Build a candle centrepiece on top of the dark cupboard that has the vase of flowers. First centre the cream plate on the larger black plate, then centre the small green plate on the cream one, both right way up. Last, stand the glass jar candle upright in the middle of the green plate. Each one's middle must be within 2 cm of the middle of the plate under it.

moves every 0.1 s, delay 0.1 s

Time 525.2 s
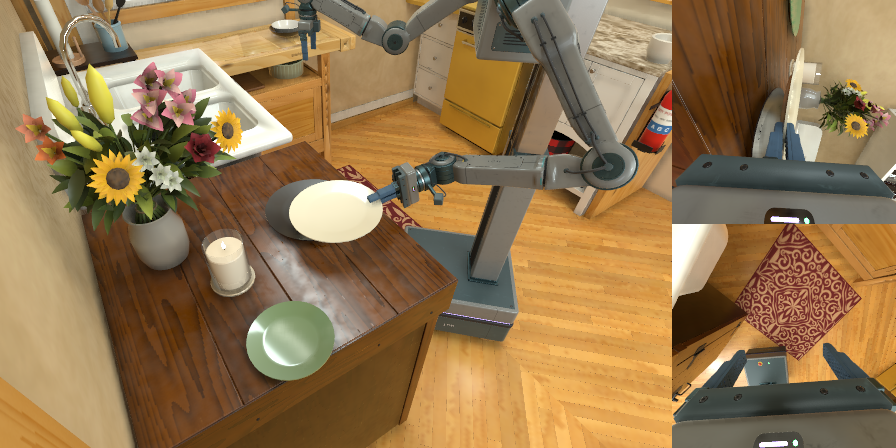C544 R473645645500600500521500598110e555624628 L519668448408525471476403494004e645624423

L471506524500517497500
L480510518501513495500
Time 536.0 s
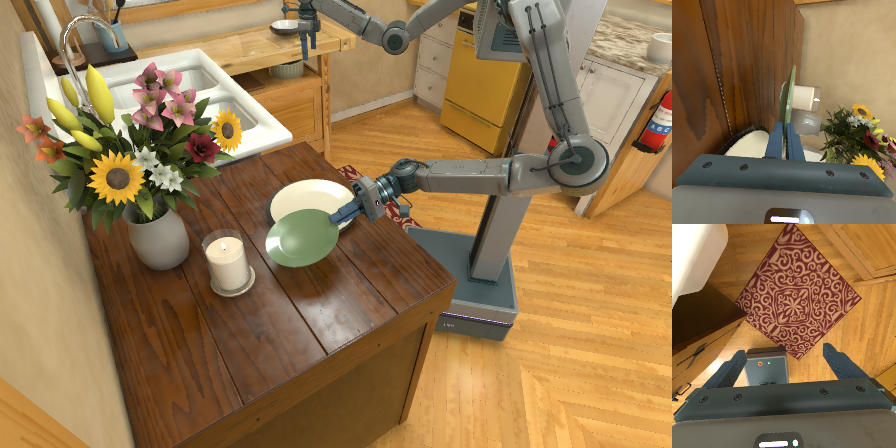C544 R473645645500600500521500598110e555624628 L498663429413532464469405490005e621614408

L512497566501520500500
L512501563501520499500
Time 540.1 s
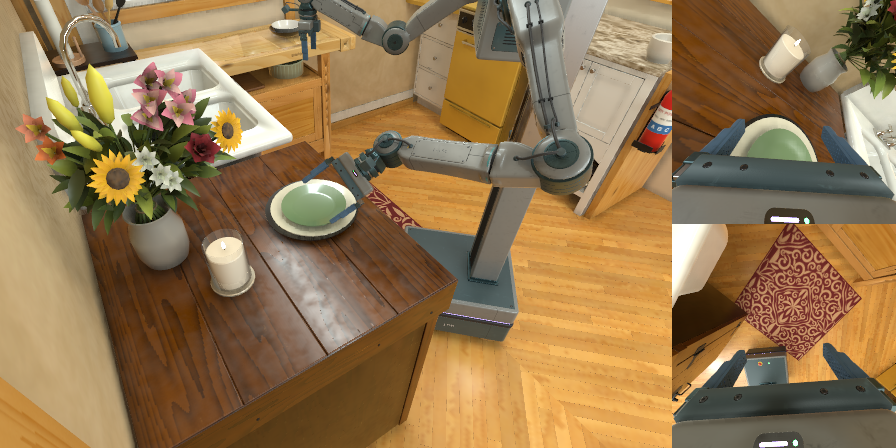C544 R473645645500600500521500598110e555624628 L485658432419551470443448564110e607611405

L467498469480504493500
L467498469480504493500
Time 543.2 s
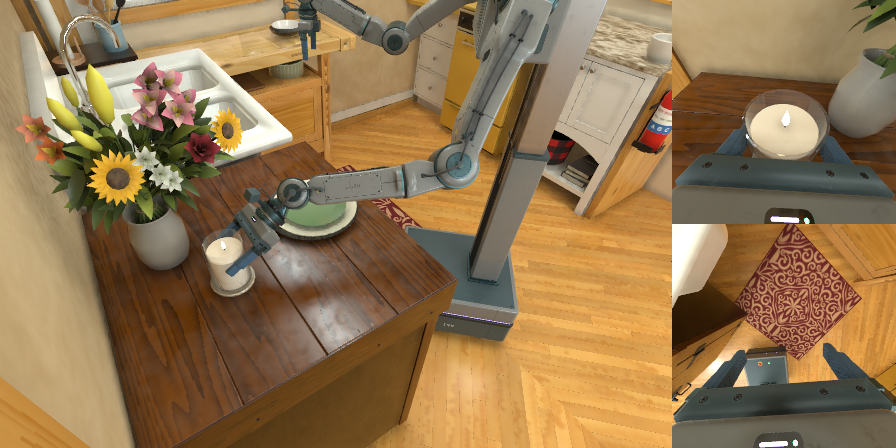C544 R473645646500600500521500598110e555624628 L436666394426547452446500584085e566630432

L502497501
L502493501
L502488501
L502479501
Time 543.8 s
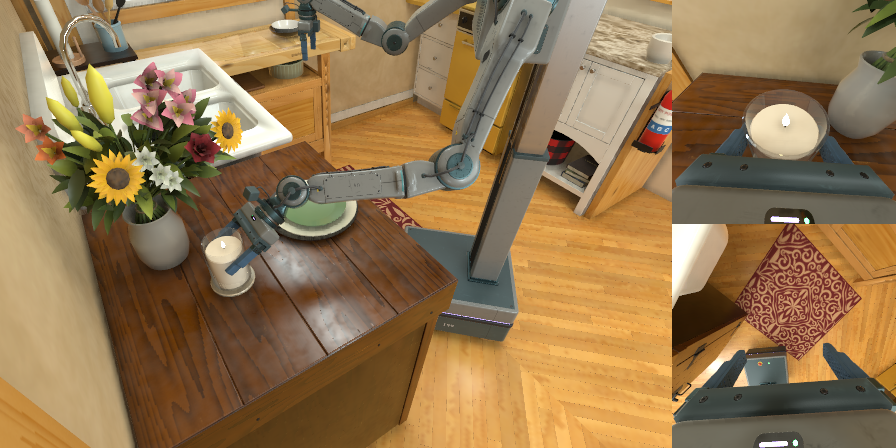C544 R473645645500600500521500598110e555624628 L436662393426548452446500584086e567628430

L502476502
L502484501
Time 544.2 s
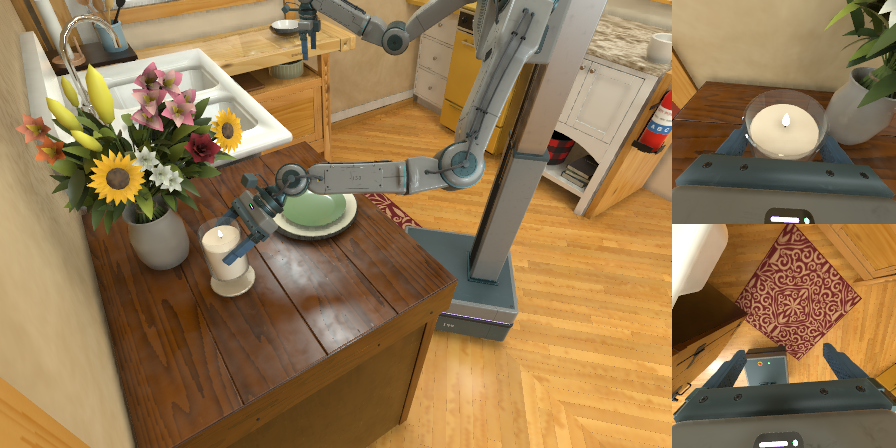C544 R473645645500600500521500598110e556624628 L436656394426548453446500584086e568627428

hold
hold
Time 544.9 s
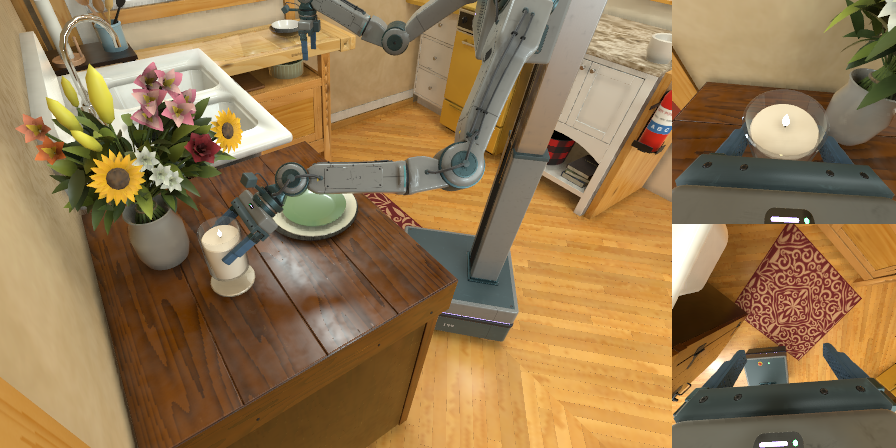C544 R473645645500600500521500598110e556624628 L436656394426548452446500584086e568627428

hold
L502495502
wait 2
L508496508499501501500
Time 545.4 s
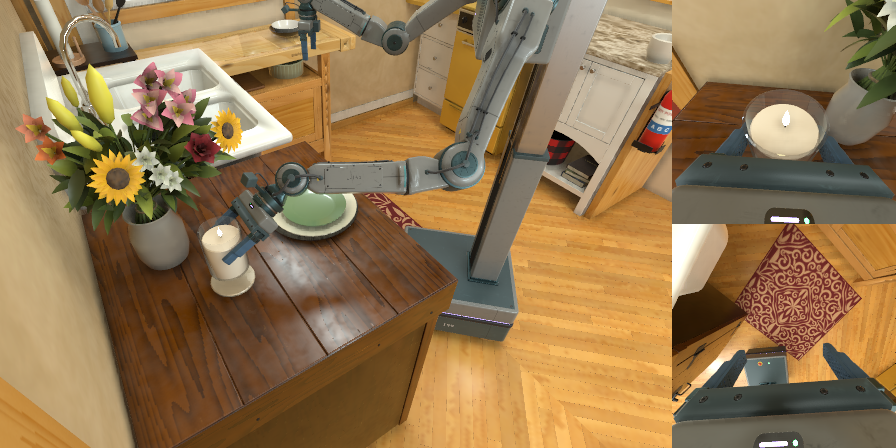C544 R473645645500600500521500598110e556624628 L436656394426548452446500584086e568627428

L514496515499502501500
L525496527500504501500
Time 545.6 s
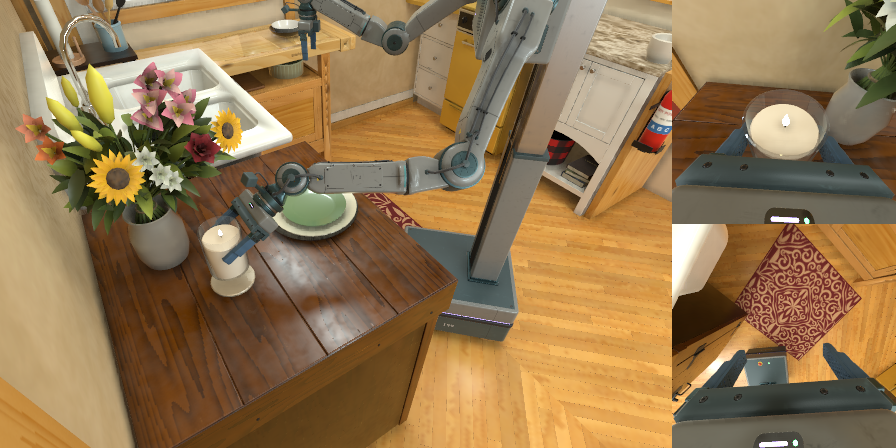C544 R473645645500600500521500598110e556624628 L436656394426547453446500584086e568627428

L532495538500507500500
L538494547500508500500
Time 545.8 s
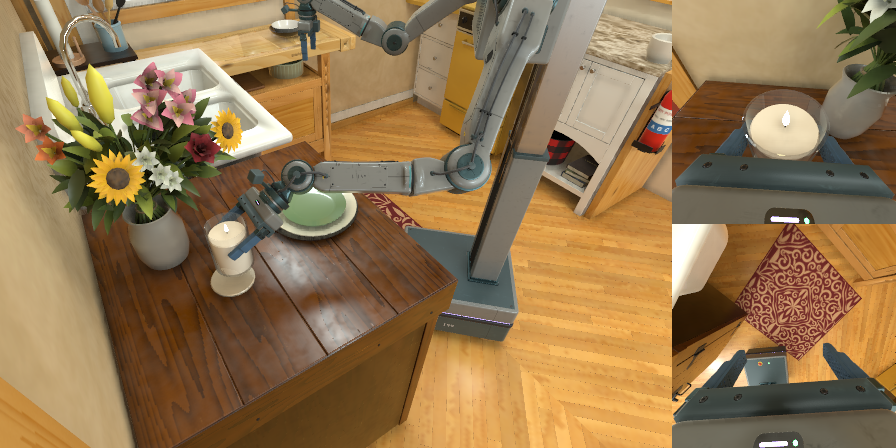C544 R473645645500600500521500598110e556624628 L441656400424547455449500586086e576628424

L539492552500509500500
L539491555500509500500
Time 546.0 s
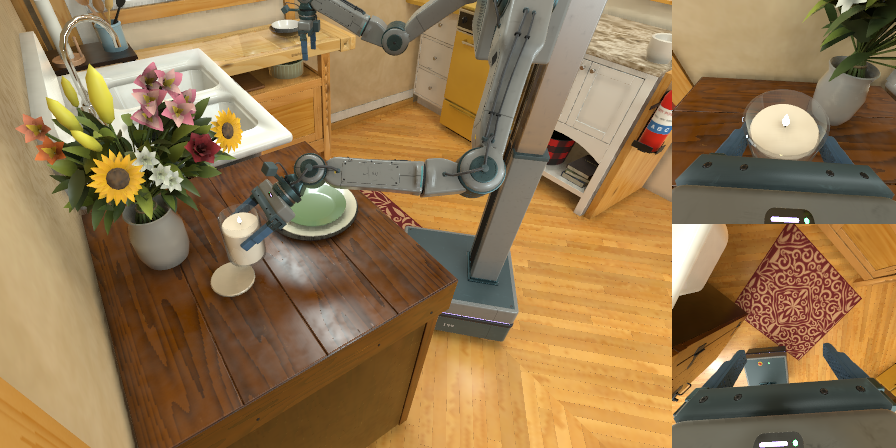C544 R473645645500600500521500598110e556624628 L446656406423547458452500588086e580627423

L538491555500509500500
L538492556500510501500
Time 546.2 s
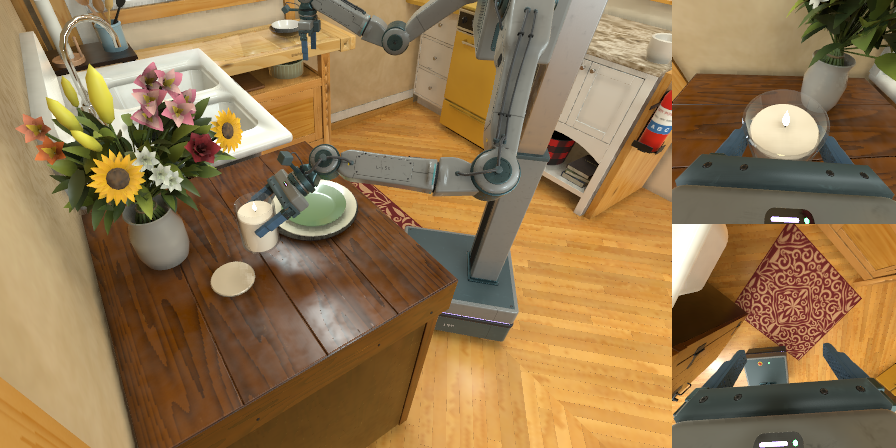C544 R473645645500600500521500598110e555624628 L453655416421547462457501590086e586627420

L538494555500510501500
L539495555500510501500
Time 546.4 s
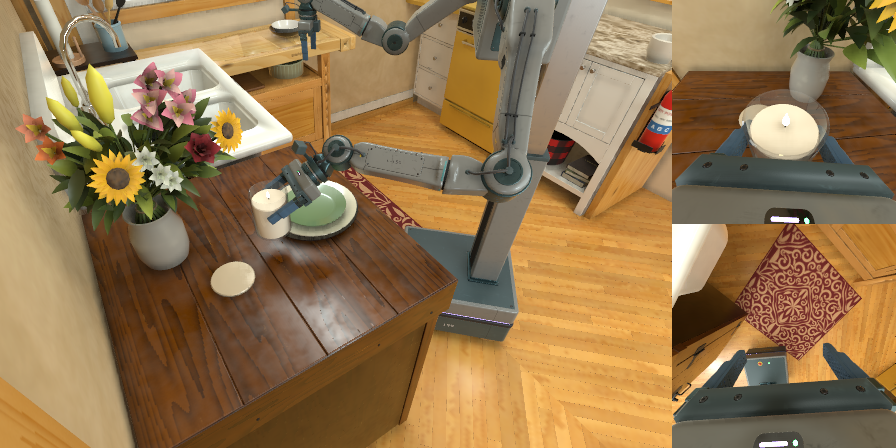C544 R473645646500600500521500598110e555624628 L459654426418547467463500593086e591627418

L539497555500510501500
L539501552500510501500
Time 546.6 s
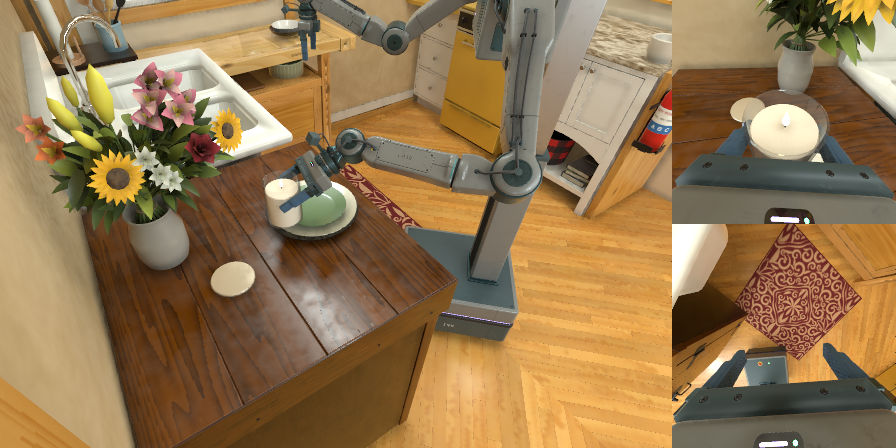C544 R473645645500600500521500598110e555624628 L466653436416547472468500595086e596627418

L537505548500510500500
L529510537500508500500
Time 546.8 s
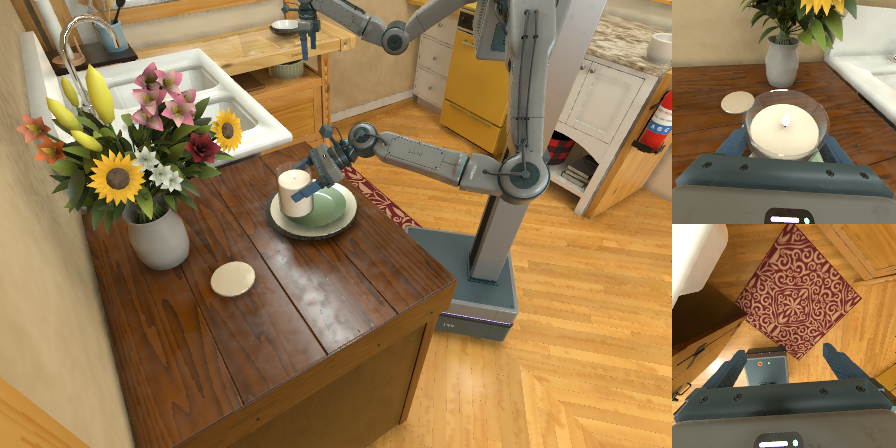C544 R473645645500600500521500598110e555624628 L474654447414547478476500597086e604630420

L520513525500506500500
L511515513
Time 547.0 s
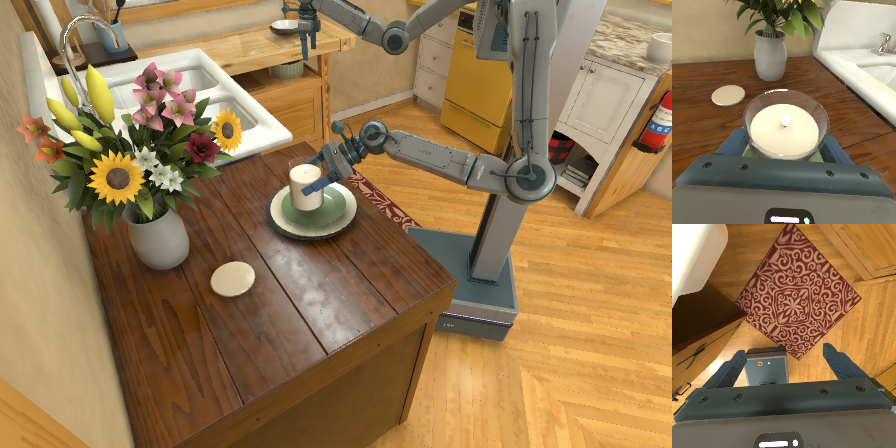C544 R473645646500600500521500598110e555624628 L479656454414547483480500598086e608633423

L505515506
L502512502
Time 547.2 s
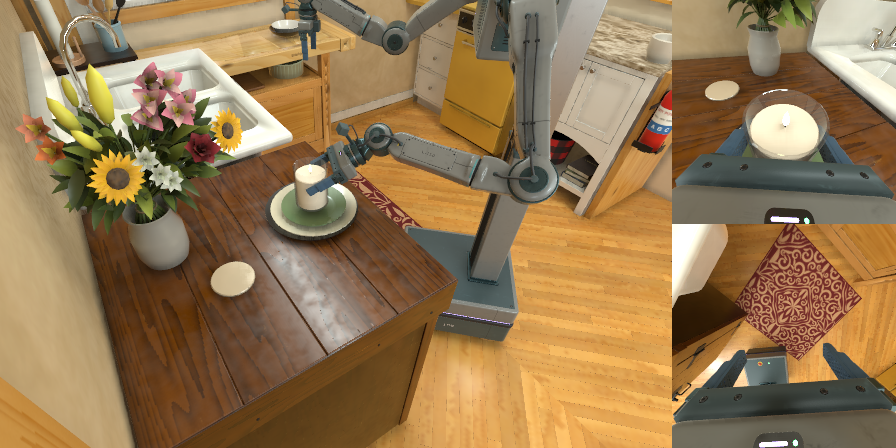C544 R473645645500600500521500598110e555624628 L480660456413547484482500598086e610635425

L502507501
hold
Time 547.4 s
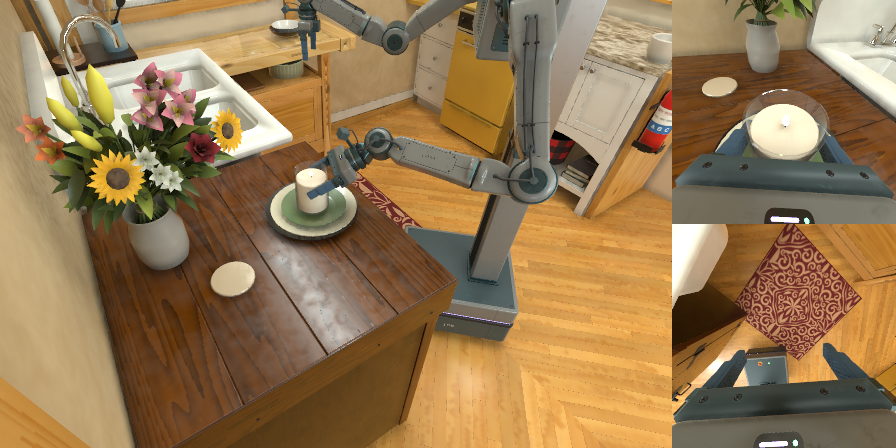C544 R473645645500600500521500598110e555624628 L480662456413547484482500598086e610636426

L503500501
hold
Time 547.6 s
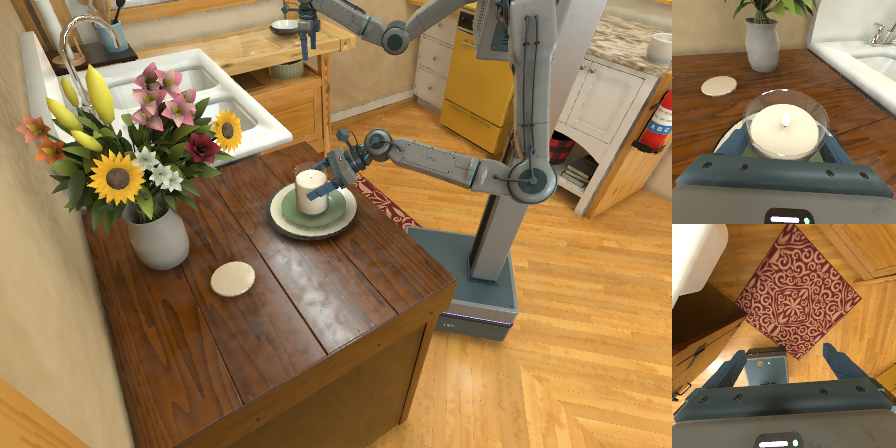C544 R473645645500600500521500598110e555624628 L480662456413547484483500598086e610636427

hold
L501497501
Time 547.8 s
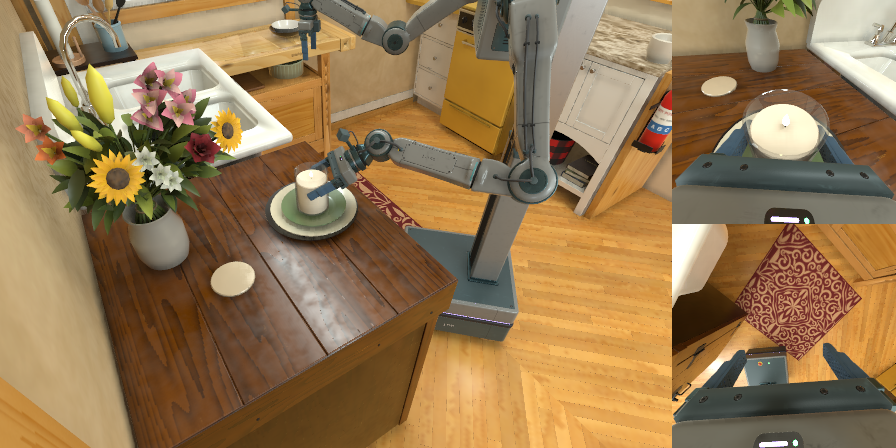C544 R473645646500600500521500598110e555624628 L480662456413547484483500598086e610636427

hold
hold
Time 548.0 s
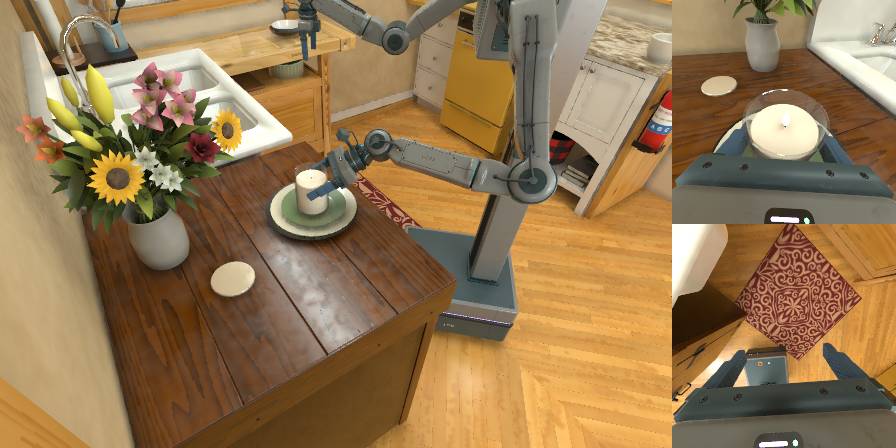C544 R473645645500600500521500598110e555624628 L480662456413548484483500598086e610636426

L502497501
hold
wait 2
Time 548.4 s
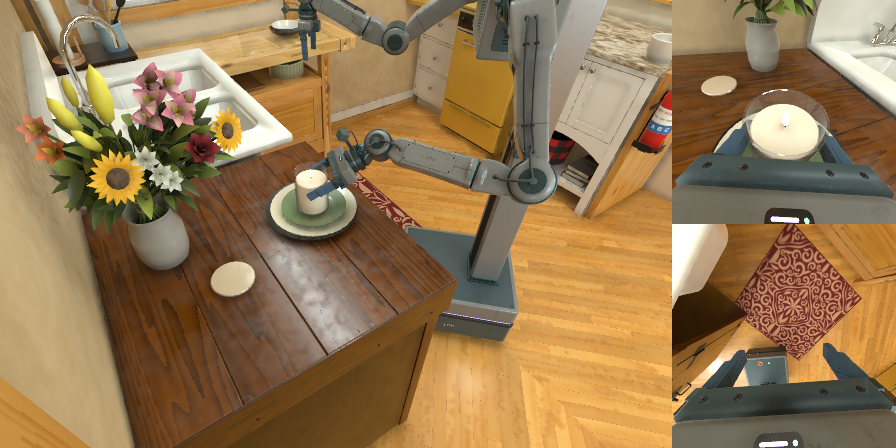C544 R473645645500600500521500598110e555624628 L480662456413547484482500598086e610636426

hold
L502497501500500500525
L502498501
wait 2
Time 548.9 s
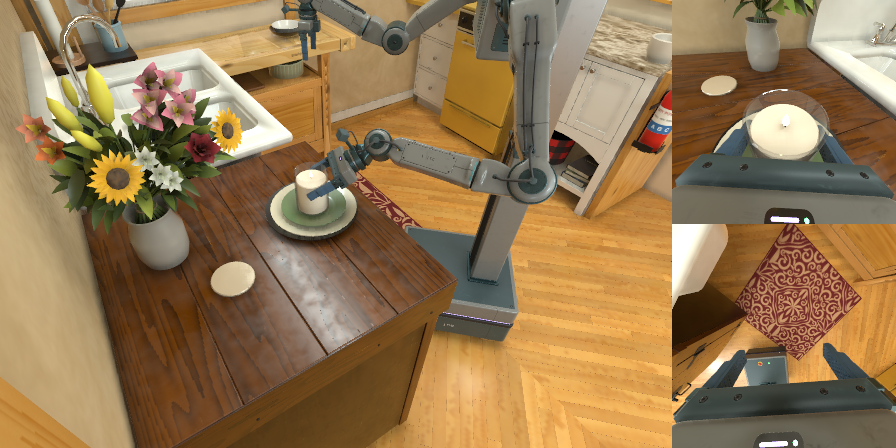C544 R473645645500600500521500598110e555624628 L480662456413547484483500598102e610636426

hold
hold
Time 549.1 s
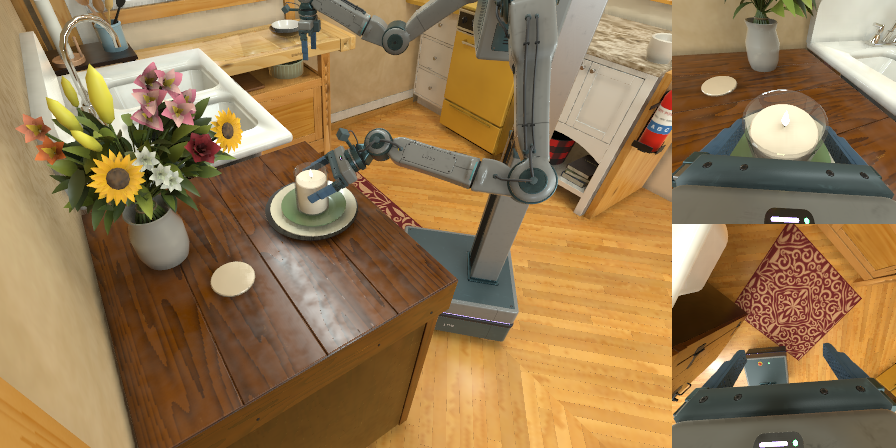C544 R473645646500600500521500598110e555624628 L480662456413547484482500598110e610636426

hold
L504498501
L510497503
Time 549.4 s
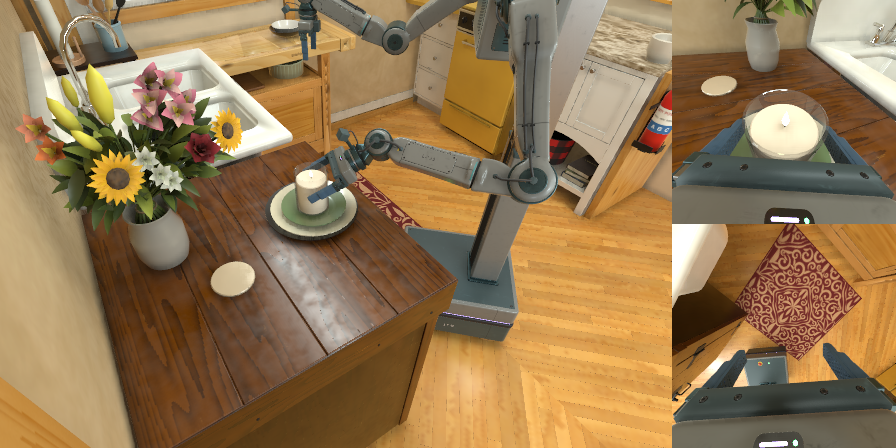C544 R473645646500600500521500598110e555624628 L480662456413547484482500598110e610636426

L519494504500500501500
L528490505
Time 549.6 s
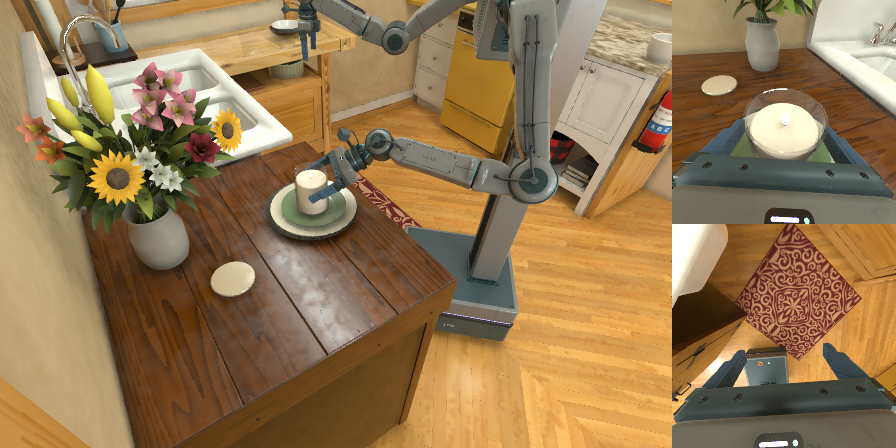C544 R473645645500600500521500598110e555624628 L481662456413547484482500598110e611636426

L536484506
L541480507
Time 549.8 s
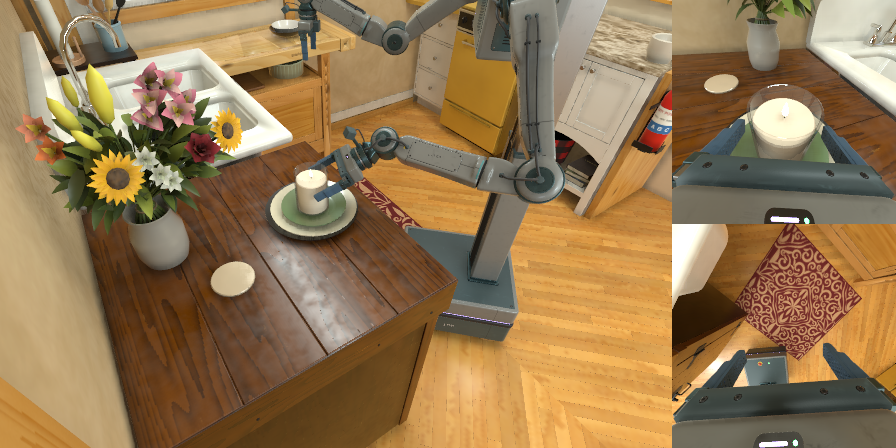C544 R473645646500600500521500598110e555624628 L485661457413547484482500598110e614634424

L544476508
L546473508
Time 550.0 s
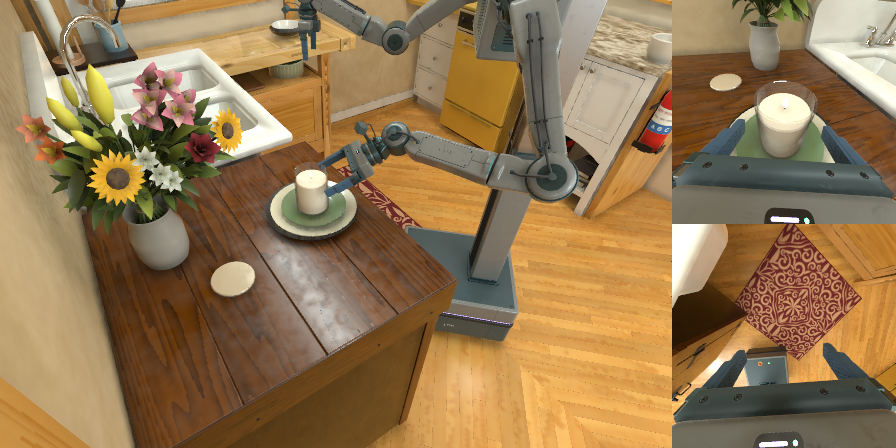C544 R473645646500600500521500598110e555624628 L493658458413547484482500598110e618629419

L541475508
L533479506
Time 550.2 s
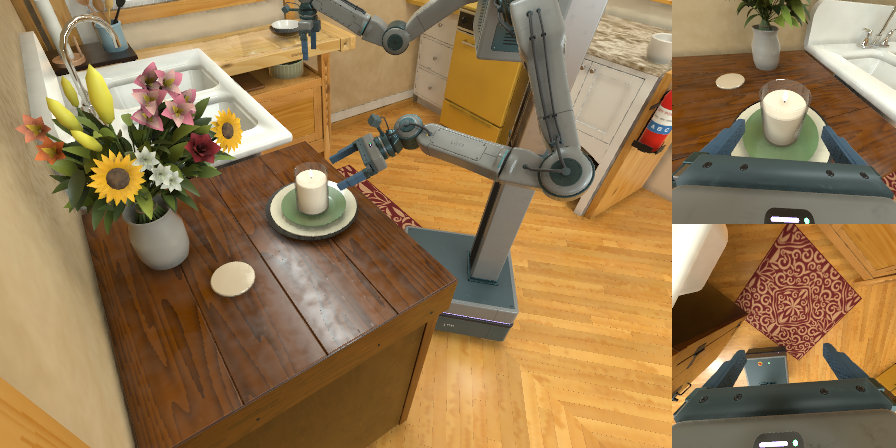C544 R473645645500600500521500598110e555624628 L501653460413547484482500598110e621622414

L521486504
hold
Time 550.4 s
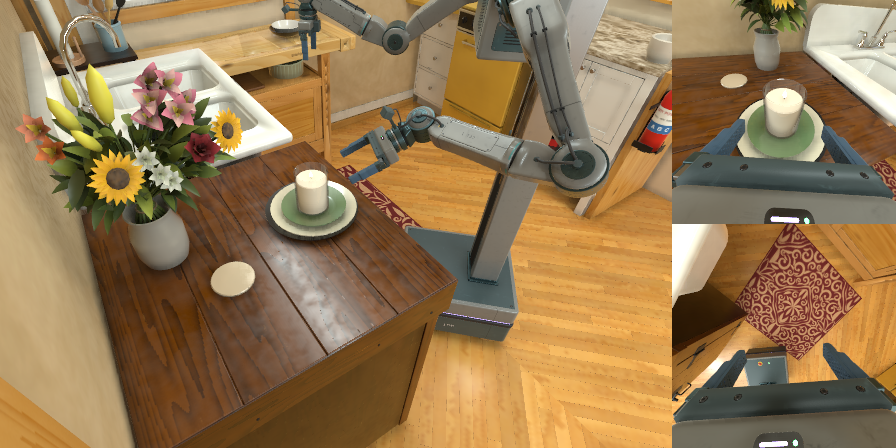C544 R473645646500600500521500598110e555624628 L508649461413547485483500598110e622613408

hold
hold
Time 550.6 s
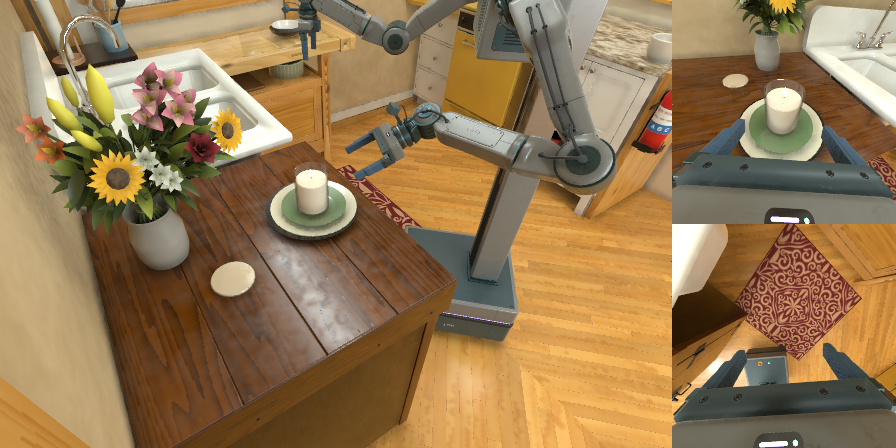C544 R473645646500600500521500598110e555624628 L509648462413547485483500598110e622612407

hold
hold
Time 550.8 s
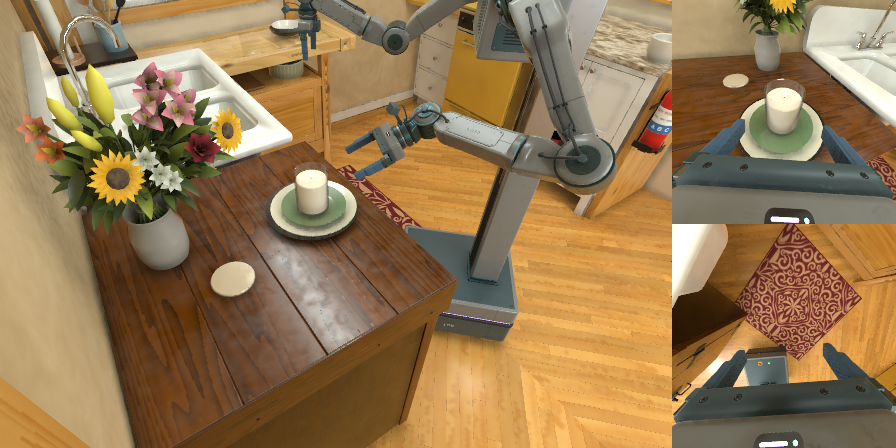C544 R473645646500600500521500598110e555624628 L509648461413547484482500598110e622612407

L501499500
L501500499
hold
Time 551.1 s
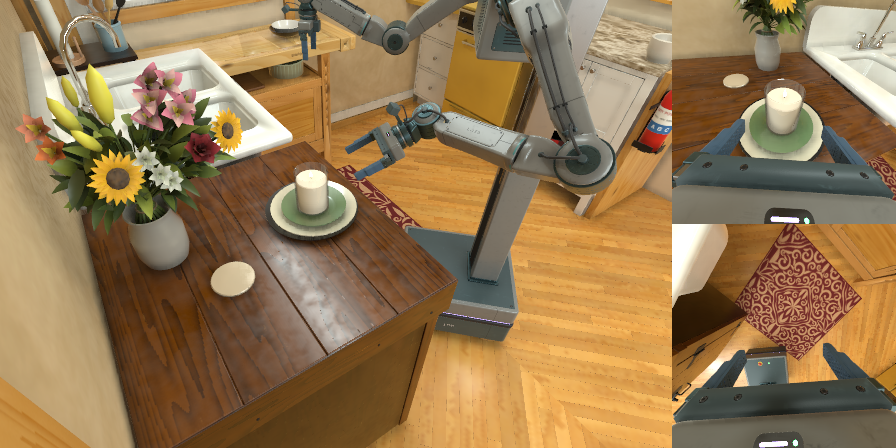C544 R473645646500600500521500598110e555624628 L509648461413547484482500598110e622612407

hold
hold
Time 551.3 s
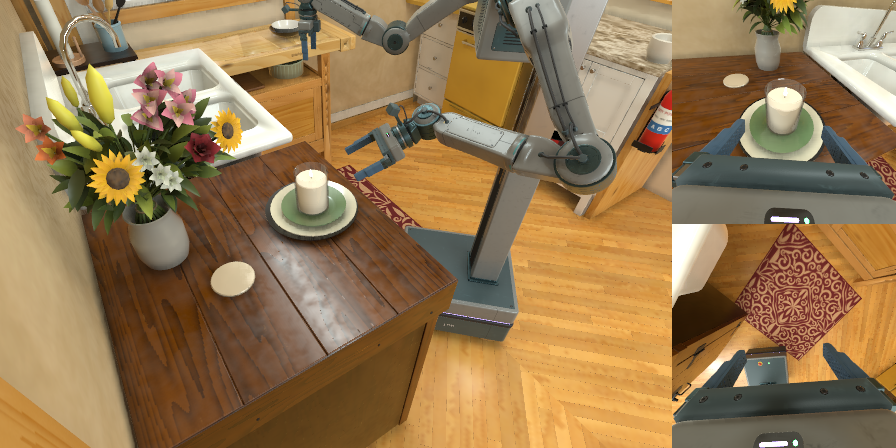C544 R473645645500600500521500598110e555624628 L509648461413547484482500598110e622612407

hold
hold
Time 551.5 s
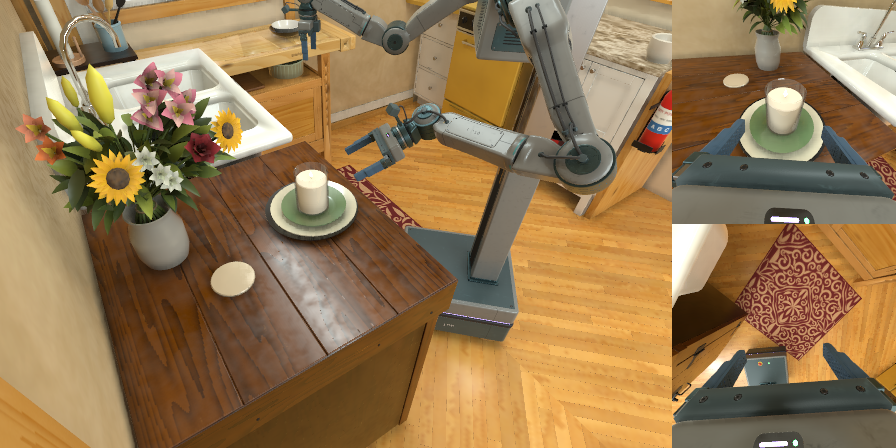C544 R473645645500600500521500598110e555624628 L509648461413547484482500598110e622612407

hold
hold
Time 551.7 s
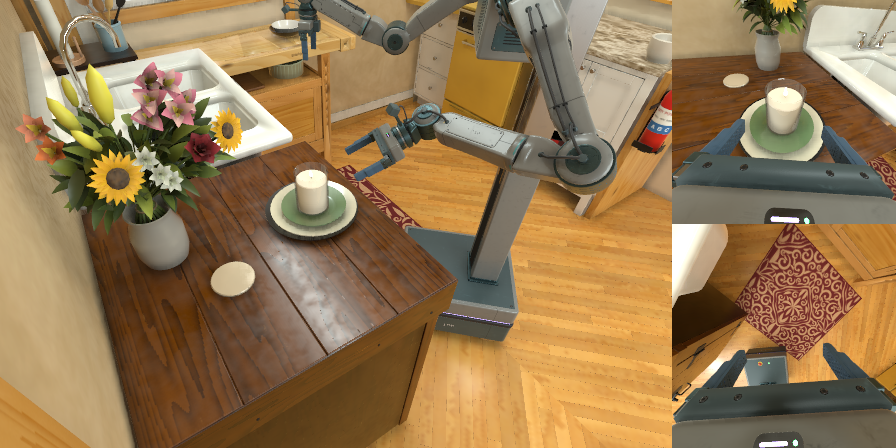C544 R473645646500600500521500598110e555624628 L509648461413547484482500598110e622612407

hold
hold
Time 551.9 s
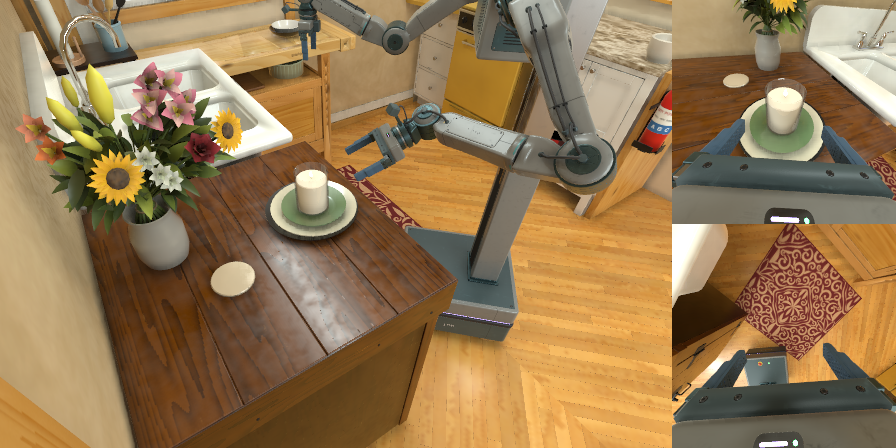C544 R473645646500600500521500598110e555624628 L509648461413547484482500598110e622612407

done
